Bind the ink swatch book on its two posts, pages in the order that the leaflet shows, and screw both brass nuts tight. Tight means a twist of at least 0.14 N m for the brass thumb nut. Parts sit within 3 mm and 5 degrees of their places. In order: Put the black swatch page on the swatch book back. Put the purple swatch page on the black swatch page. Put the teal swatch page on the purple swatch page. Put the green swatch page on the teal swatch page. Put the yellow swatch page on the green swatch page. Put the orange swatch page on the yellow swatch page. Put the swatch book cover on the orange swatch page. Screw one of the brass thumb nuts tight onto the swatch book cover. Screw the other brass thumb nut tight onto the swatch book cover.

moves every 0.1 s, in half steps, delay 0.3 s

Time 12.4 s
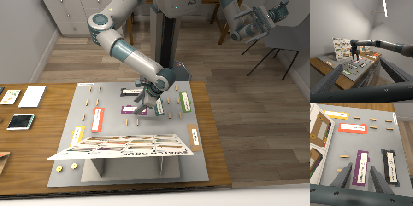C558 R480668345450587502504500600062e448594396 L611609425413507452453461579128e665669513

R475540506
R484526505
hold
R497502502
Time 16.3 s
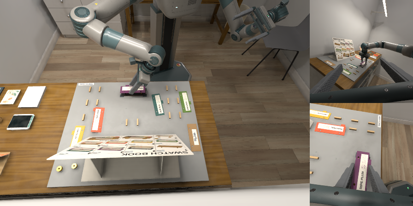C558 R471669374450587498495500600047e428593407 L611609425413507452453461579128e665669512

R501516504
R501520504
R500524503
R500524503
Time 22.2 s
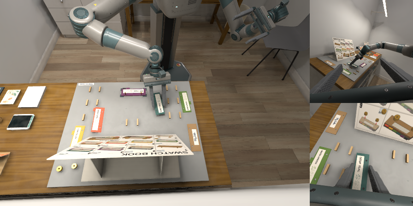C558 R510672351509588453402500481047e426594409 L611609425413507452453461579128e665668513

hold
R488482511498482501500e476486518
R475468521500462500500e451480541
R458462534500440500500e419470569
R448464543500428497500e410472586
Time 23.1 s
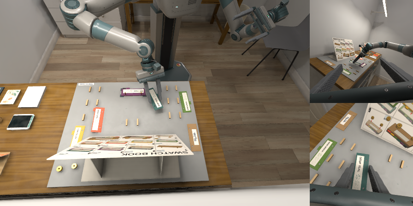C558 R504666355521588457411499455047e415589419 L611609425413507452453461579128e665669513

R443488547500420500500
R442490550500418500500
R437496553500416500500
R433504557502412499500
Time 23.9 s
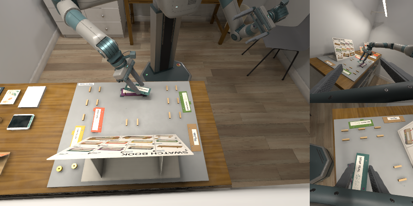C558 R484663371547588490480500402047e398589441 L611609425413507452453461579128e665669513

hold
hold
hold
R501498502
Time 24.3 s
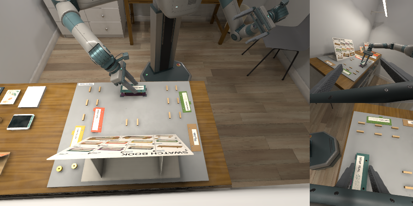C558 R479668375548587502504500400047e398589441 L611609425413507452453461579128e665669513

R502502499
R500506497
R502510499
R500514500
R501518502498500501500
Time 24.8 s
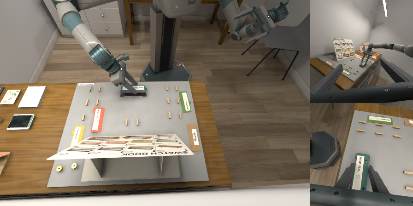C558 R479669375548588503505500400047e398590441 L610609425413507452453461579128e665669513

R500522503
R501522504
R501522504
hold
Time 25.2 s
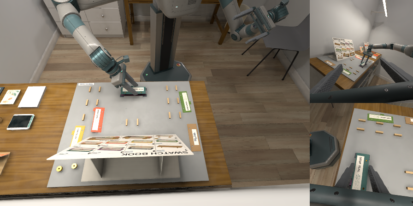C558 R479672375548588502505500400047e399590440 L611609425413507452453461579128e665669513

R501508502
hold
hold
hold
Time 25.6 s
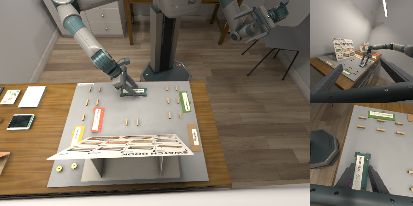C558 R479675375548588502505500400047e399590439 L611609425413507452453461579128e665669513

R501502502500500500515
R501502502500500500514
hold
hold
R501480504
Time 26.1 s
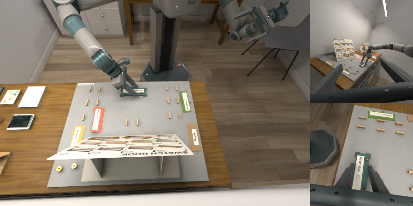C558 R479675375548588502505500400061e399590439 L611609425413507452453461579128e665669513

R502454503500502500500
R520434497501514504500
R553428491504534509500
R584438483505552514500
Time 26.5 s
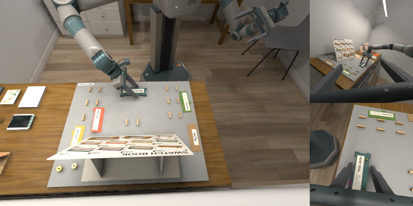C558 R479675375548588502505500400061e399590439 L611609425413507452453461579128e665669513

R606456479506564515500e540486433
R615470478503570515500e556484417
R618478478501574512500e569480407 Le500498500
R621482478500576510500
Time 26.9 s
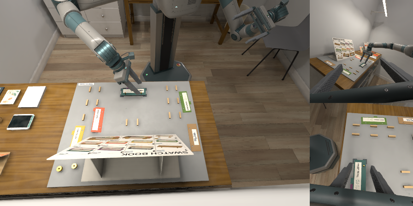C558 R485665373544590497490502401061e400589438 L610609425413507452453461579128e665669513

R622486477498576507500
R625492475495578504500e613502390
R630498471490582500500e630514387
R635502468488586497500e650518387
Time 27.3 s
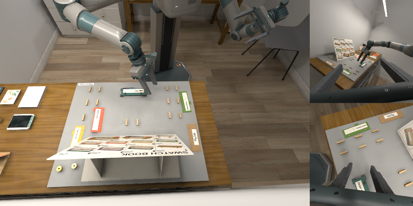C558 R504661369533593483452501412061e410586424 L611609425413507452453461579128e665668513

R636508465485586493500
R632516463483584490500
R616526465482574489500
R590534467483556490500
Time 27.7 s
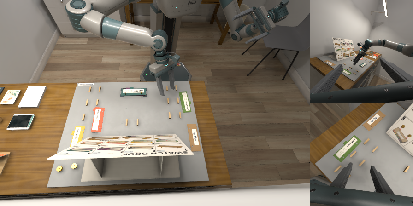C558 R528661364518592466415497447061e437588402 L611609425413507452453461579128e665669513

R559532472487538492500
R530522483
hold
hold
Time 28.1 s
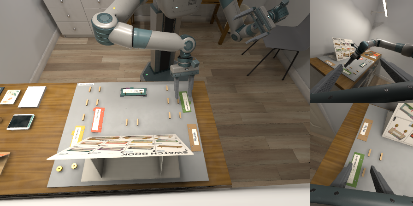C558 R544665358507589454402498481061e455592393 L611609425413507452453461579128e665669513

hold
hold
hold
hold
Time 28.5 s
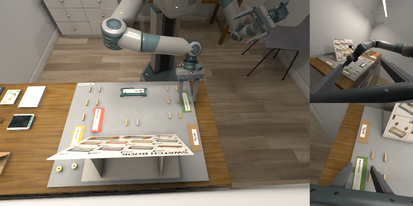C558 R548668356505587451401500490061e461595391 L611609425413507452453461579128e665669513

R497498500
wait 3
R501518492
R503536480
R502546476e512522499
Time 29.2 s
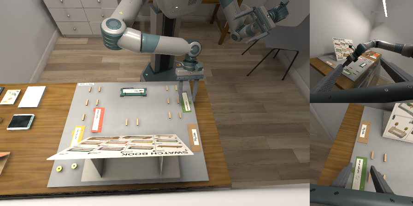C558 R548668356505587451401500490061e461595391 L611609425413507452453461579128e665669513

R502544476e512520499
R501528484500500500500e509510498
hold
hold
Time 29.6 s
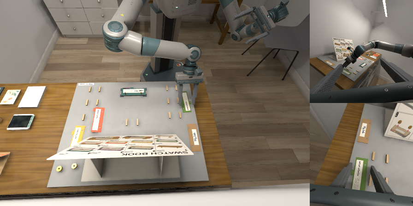C558 R548673352505587451400500490061e462597391 L611609425413507452453461579128e665669513

hold
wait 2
R498498501500500500482
hold
hold
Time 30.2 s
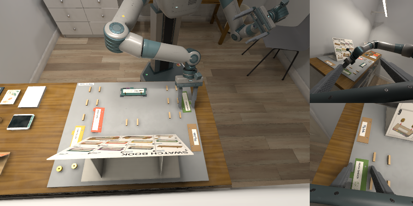C558 R549676351505587451401500490061e463598391 L611609425413507452453461579128e665669513

hold
R501492502
R501480502500500500494
R501468502
R500464503
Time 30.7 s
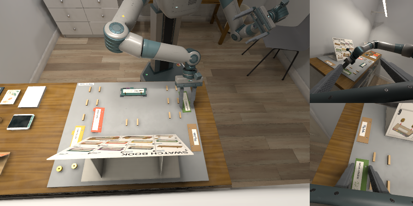C558 R548676351505587451401500490047e463598391 L611609425413507452453461579128e665669513

R500468503
hold
hold
hold
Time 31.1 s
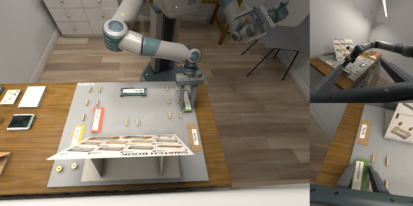C558 R549672351505587451401500490047e462597391 L611609425413507452453461579128e665669513

hold
R485478506500490500500
R467460512500478500500
R435448523499456498500
R407450536500438500500
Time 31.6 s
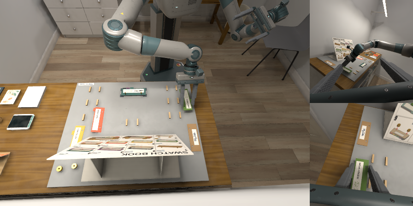C558 R549670351505587451401500490047e462596391 L611609425413507452453461579128e665669513

R388460543502424499500e322468589
R380468546502418499500e320472607
R383476546502418499500e340474613 Le500498500
R389482544500422500500e362480613 Le501498502
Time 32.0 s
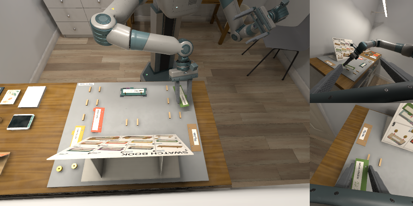C558 R540664354514587453404499471047e447592396 L611609425413507452453461579128e665669513

R394486541500424500500 L501500502
R395490540500428500500
R397494539502428499500
R394500541502428499500
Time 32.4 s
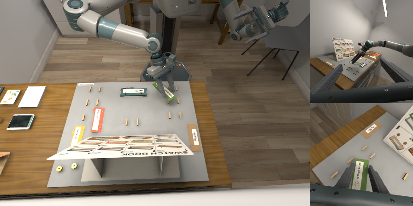C558 R521660361533587464427499431047e420587414 L610609425413507452453461579128e665668513

R392504539500426500500
R392516542499426498500
R396528544499428498500
R418542538500444500500
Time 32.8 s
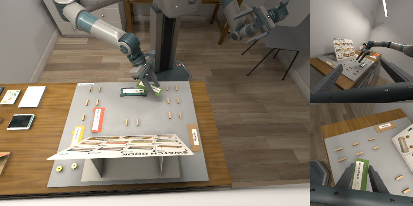C558 R504659367545587481460500408047e406587429 L611609425413507452453461579128e666668513

R450550527500464500500
R479542513
R495526506
R500508503
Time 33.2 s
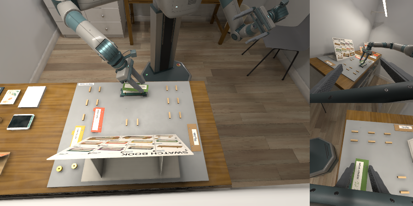C558 R487663373550587499498500400047e400589438 L610609425413507452453461579128e666668513

hold
hold
hold
hold
